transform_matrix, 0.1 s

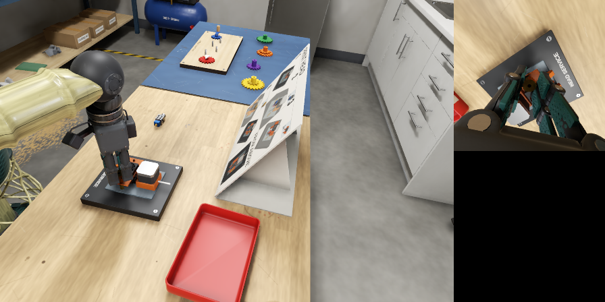R 644 91 85, 0 0 -100, -80 60 0, 22. Camera 1025 -255 573, -26 71 -65, 91 41 8
matrix: -0.601 -0.799 -0.005 0.644 -0.799 0.601 0.001 0.091 0.002 0.005 -1.000 0.085; gripper: 0.022

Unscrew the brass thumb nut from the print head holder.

matrix: -0.601 -0.799 -0.005 0.644 -0.799 0.601 0.002 0.091 0.002 0.005 -1.000 0.085; gripper: 0.028
